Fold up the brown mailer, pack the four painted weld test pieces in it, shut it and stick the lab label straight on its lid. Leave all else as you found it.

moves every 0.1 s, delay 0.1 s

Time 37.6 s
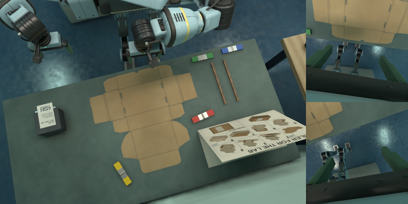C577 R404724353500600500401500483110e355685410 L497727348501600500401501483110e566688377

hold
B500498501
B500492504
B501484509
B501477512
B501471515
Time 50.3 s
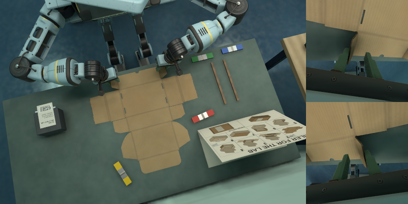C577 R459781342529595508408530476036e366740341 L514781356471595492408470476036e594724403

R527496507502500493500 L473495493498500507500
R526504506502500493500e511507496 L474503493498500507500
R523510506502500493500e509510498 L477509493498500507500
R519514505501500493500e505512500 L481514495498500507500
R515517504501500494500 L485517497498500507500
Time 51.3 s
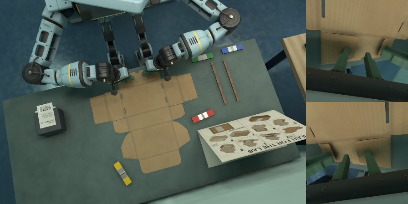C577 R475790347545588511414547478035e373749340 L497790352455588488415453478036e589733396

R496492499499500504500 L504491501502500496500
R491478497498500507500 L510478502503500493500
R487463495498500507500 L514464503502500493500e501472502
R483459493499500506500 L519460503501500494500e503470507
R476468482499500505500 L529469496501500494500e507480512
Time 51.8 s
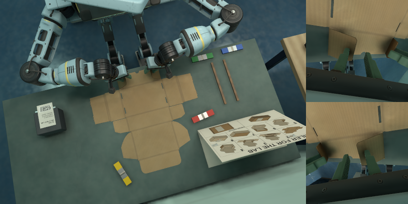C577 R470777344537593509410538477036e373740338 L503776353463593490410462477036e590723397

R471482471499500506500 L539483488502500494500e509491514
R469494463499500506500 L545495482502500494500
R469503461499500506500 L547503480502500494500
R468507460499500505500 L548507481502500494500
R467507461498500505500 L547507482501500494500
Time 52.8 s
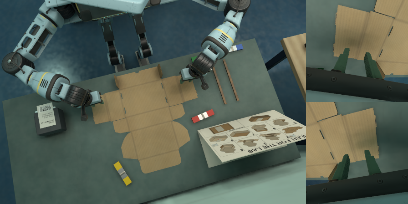C577 R433781309517598504405517475036e357735345 L552781340483598496405482475036e598724410

R480539488499500505500 L523539500501500494500
R490533494499500503500 L511533500
R497521498 L503520500
R500509500 L500509500
hold
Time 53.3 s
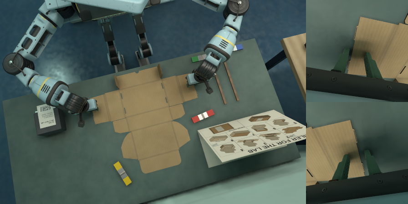C577 R427794306512599503404512475036e356740347 L558794340488599496404488475036e598729410

L500504501501500500500
hold
R502503501 L499504500
R508502502 L495503498
R514501503501501500500 L491501496
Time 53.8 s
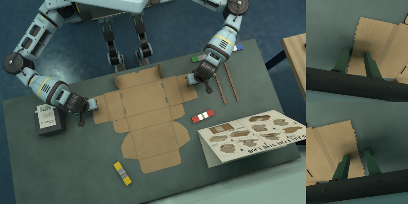C577 R428795306511599502404512475037e357740346 L558794340489599497404489475038e598729409

R514501503 L491500495
R507499501 L495499497
R504494501 L496494498
R505487501 L495487499
R507482502 L493481498
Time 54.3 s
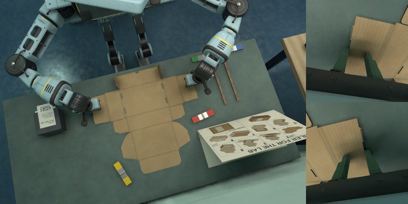C577 R431792307510599503404511476038e359740345 L556792338489599497404489475038e597728408

R510480503 L490480498
R513479504 L487479497e497490495
R516479505 L484479496e496487494
R519481505 L481482496
R522484506 L479484495
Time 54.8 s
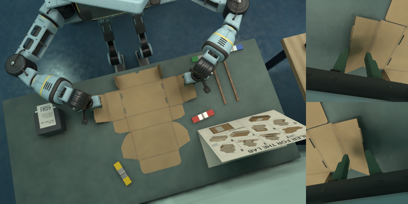C577 R437782308511599503404511476036e363736342 L551781337489599497404489475036e595723405

R520487505 L481487495
R520489506 L479488495
R521494506e513495494 L478494495
R521499505 L479500494
R518503504 L483503495
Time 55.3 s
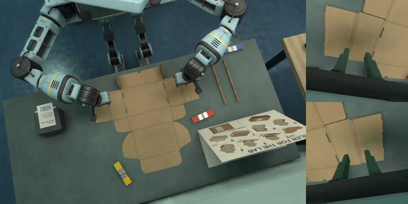C577 R448777311512599503404512476036e370734338 L540777334488599497404488475036e591721399

R511504503 L489503497
R493500498 L507500502
R474496493 L525497507
R464493491 L536494510
R466492489 L535492506e512496519
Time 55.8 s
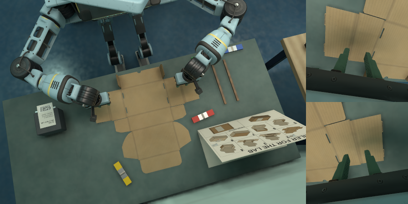C577 R441777309512599503404512476036e366734340 L546776336488599497404488475036e594722403

R487494475 L524493483
R510496460e526494488 L511496459
R523499452e540493484 L504500448
R525502453e543495486 L502503447
R526514466 L494515457
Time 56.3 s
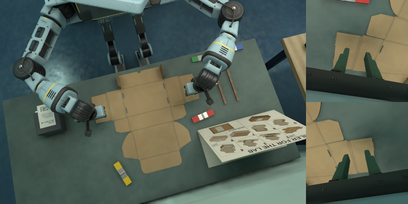C577 R444775290512599504404512476036e378732336 L553774317488599497404487475036e585721392

R529528479 L485529467
R528541492 L480540479
R524543500 L478543489
R515534503 L485534496
R506520502 L494520499
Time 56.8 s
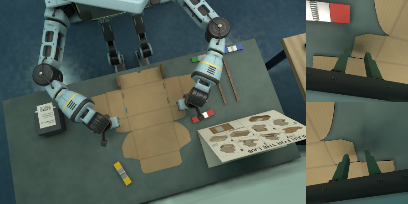C577 R456793285511599504404512476036e391740333 L544793307488599497404488475036e575731382

R501509501 L500509500e500501500
hold
hold
hold
R503498502 L504498500500501501500
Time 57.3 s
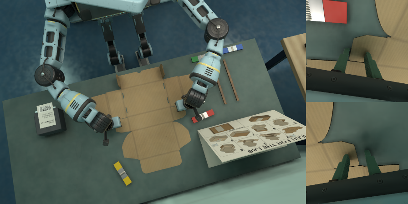C577 R456795285511599502404512476036e391741333 L545794307489599497404488475036e575730381

R505493503501501500500 L507493499500502501500
R505498502500502499500e501496499 L506498499
R502507501 L501507500
R500508500 L500509500
R500504500
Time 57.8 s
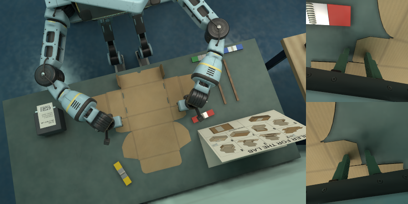C577 R458795286512599502403512477036e391740333 L547794307488599497403488477036e575731382

hold
hold
R506503501 L493502499
R510501503 L488501498
R511500503 L489500498
R505499501 L495499499
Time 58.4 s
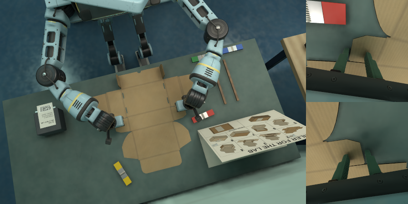C577 R460794286512599502403512478036e393740333 L544794307489599497403488477036e574731381

R502494500 L497494499
R503488501 L497488499
R505484501 L495484499
R506483502 L494483499
R508483502 L492483498
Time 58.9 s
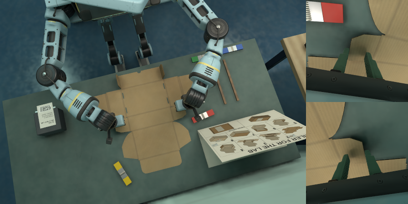C577 R461789287512599502403512478037e394738333 L543788306489599497404488477037e574728381

R507486502 L492485498
R496493499 L503493501
R486503496 L514504503e506498504
R487517496 L513517503
R495525498 L506524501
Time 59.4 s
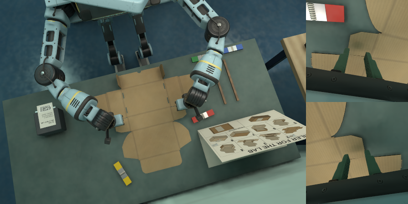C577 R460787286512599502403512478036e393737333 L544786307488599497404488477036e574727381

R499520500 L501520500
R502509501 L499509499
R504501502500500499500 L495502499500500501500
R506498502501500498500 L493498499500500502500
R507490501501500496500 L493490499499500504500
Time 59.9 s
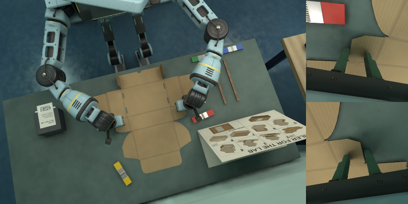C577 R460793286513599503404514478037e393741333 L544792307487599497404486477037e574731381

R508483502502500494500e498492499 L492482498498500506500
R513479504502499493500 L488478497498500507500
R516480504501500493500 L484479496498500507500
R523483505501500493500 L478483494498500507500
R527486506502500493500 L473487493499500507500
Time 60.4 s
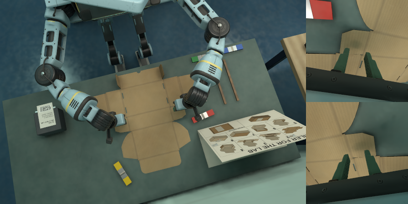C577 R468784288525597505406526478036e394738333 L536782305475597494406474478036e574729381

R528489507502500493500 L472489493499500507500e490497492
R527490507502500493500 L472490493498500507500
R526496507502500493500 L474495494498500507500
R525503506502500493500 L475503495498500507500
R523510505502500493500 L478510494498500507500
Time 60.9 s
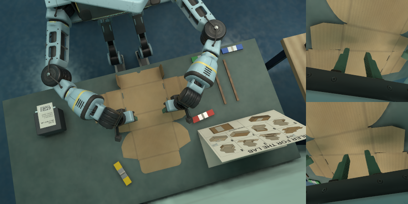C577 R483780292537592509410538479036e401739333 L521780301463592491410462478036e570730378

R520514504501500493500 L481514495498500507500
R515517504501500494500 L485517496499500506500
R511518503501500496500 L489518497499500505500
R507517501 L493516498
R504514501500500499500e500505501 L496513499
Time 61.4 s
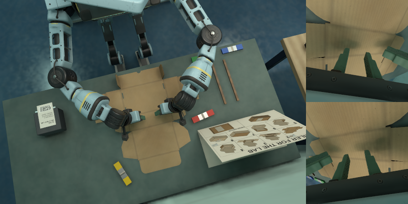C577 R490788293545589511414546480036e403745334 L514787299454588489414453479036e568736377

R501508501 L498508500
R499500500 L500501500500500499500
R496487499499500503500 L505487501501500496500e500485499
R492476498498500507500 L509476502501501493500
R492474498498500507500 L510471503500507493500
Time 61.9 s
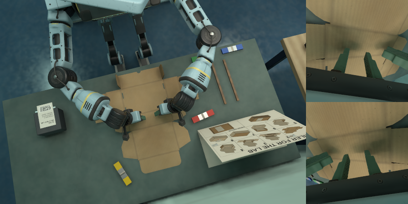C577 R489786293541591509412542479036e404743333 L516785300459591490412458480036e567733376

R495478499499500506500 L508474504498514495500
R496480500499500505500 L508474503497517495500
R497480502499500505500 L508474505497517495500
R497482506499500505500 L506477511498517495500
R499486511499500505500 L505481518498517496505
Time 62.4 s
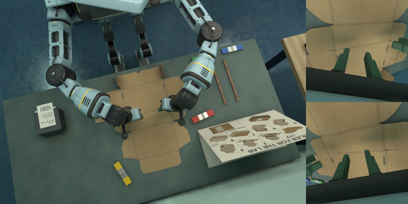C577 R487775294532594508408533478036e405735332 L520771303466594497406466508036e566726376

R500493516499500505500 L503489524497518496500e514490510
R500498519499500504510 L501495527497518495517
R500502520499500504500 L499499528498517495500
R500504520499500505513e497497500 L498500528498517496529
R501504520499500505500e498496500 L499500528497517496500
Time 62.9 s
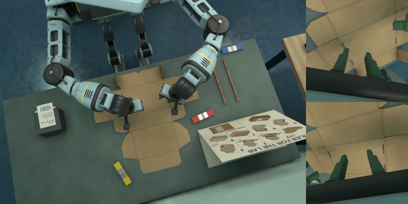C577 R487774304524597505406525478058e404733332 L520768317474596502412475539053e574723381

R502503521499500505512 L499500529497517496525
R501504521499500505500 L499500530498517495500
R501504520499500504513 L499500529498517495513
R501504520499500504500 L499501528498517496500e510495510
R501505520500500505512 L499501528498517496512
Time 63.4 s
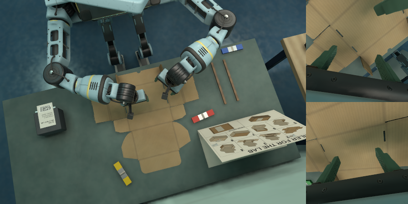C577 R487776315516599503404516478083e404733332 L520768332483598504427484566091e580721387

R501507519499500505500 L499500528498517496500
R501510518499500505512 L499500528497517496507
R500514514499500504500 L499500528497517495500
R500518509499500504500 L499500528498517495500
R499520505499500505500 L499502527498517496500
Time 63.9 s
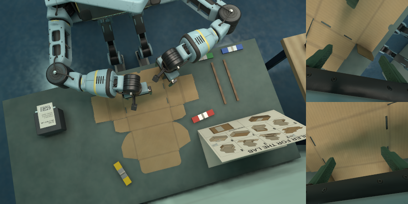C577 R488782323508600501403508477108e407734332 L519768347492600503451494587110e585720391

R499519501499500505500 L499504525498516496500e506497507
R500512500 L500504516499510497500
L500501506500504499500
hold
R500500500
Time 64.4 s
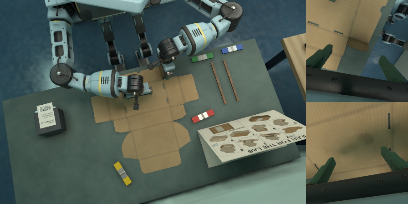C577 R488787323503600501403503477108e409736333 L519769354497600502465497594110e586719393

R500502500 L500502500500501500500
R499509500500500502500 L500511504499507498500
R499515499499500504500 L500518507498512497500
R500512500 L500514505498509498500
R500504500 L500505501499504499500
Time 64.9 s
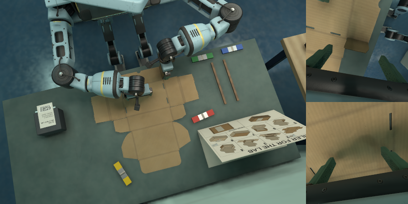C577 R487792323500600500403500477108e410738333 L519774356500600500475500597110e586721393

hold
hold
R491493498e491493498 L514497498500495500497
R482487496501500499494 L527494495501490501488
R478484494501500498500 L528494494501485501500
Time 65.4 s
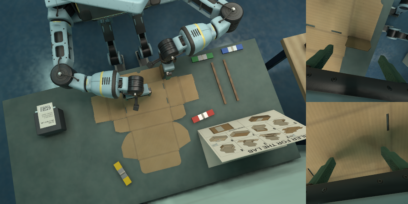C577 R483789322501600500403501477107e406736332 L525774355499600500470499595098e589722397

R478486494500500498485 L522496495501483501490e510498514
R477488494500500499500 L519498495501482501500e509498513
R476490494501500499489 L519500494501482501491e508498512
R475492493 L519502493501482501500
R474496493501500499490 L519503493501482501490
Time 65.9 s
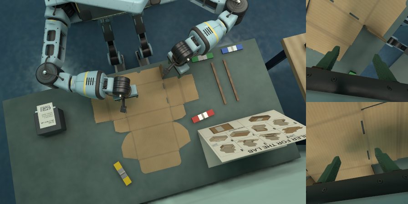C577 R471783319504600501403504477081e393734333 L536773352497600501441497581079e594721403

R474498493 L519503493501481501500
R474499492500500499490 L518504492500481501491
R474500493500500499500 L518505492500482501500
R474500493500500499490 L518505491501482502491
R474500492501500499500 L517505491501482502500
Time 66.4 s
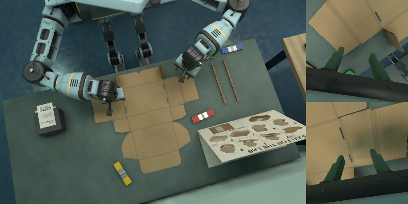C577 R457782315506600501403506477050e379735335 L545775348494600501417494556050e597724407

R474500492501500498490e476498507 L518505492501482501490
R473501493e475497508 L518505492501482501500
R474500493500500499496 L518505492501482501496
R474499492500500499500 L518506491501481501500e502499504
R474500492500500499500 L518506491501481501500
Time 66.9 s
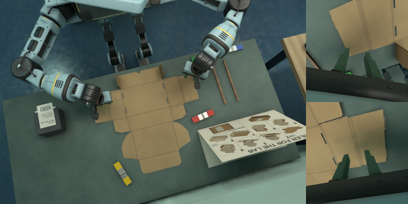C577 R444782312508600502403508477036e369734339 L554778344491600501404492528036e598725409

R473501493501500499500 L516508492500482501500
R474503493501500499500 L514512493500482501500
R477508493500500499500 L511515493501482502500
R481514494500500499500 L508517494501482502500
R487521496500500498500 L504522495501484501500
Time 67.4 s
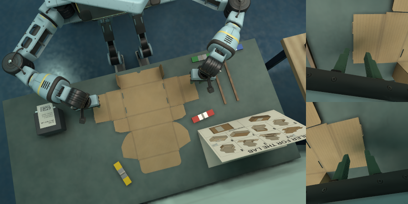C577 R430786308511599502403511477036e357736345 L562785339488599498401488490036e599728411

R494524498 L500525497501486501500
R498522499 L499524498500492501500
R500517499 L499517499
R500509500 L500508500
L499504500500500500500
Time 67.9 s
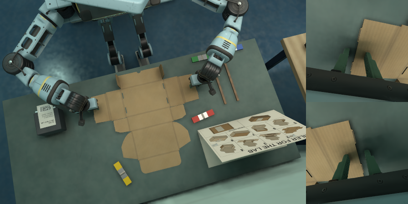C577 R428795307512599502403512477036e356740347 L562794338488599497403488477036e598732410

Le500497500
hold
hold
R506502502 L494502499
R511501503e506497496 L489501498
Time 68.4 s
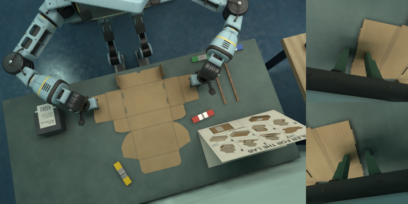C577 R429795307511599502403511477037e356740346 L562794338489599497403489477037e598731410

R513501504 L486501497
R511500503 L489501497
R506500502
L496501499
hold
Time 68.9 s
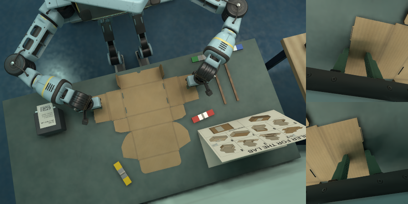C577 R432795308511599502403511477037e358739345 L558794338489599497403489477038e597731408

hold
R504494501 L495494499
R505487501 L495487499
R507481502 L493481498
R509479502 L491480498
R513480503 L488480497
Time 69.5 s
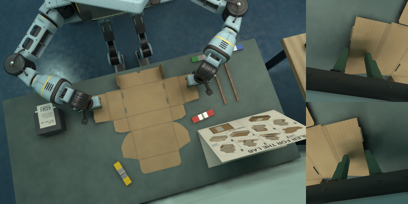C577 R433789309511599502403511477038e359737344 L557788337489599498403489477038e597728407

R514482503 L486481497
R511488503 L489488498
R507496502
hold
hold
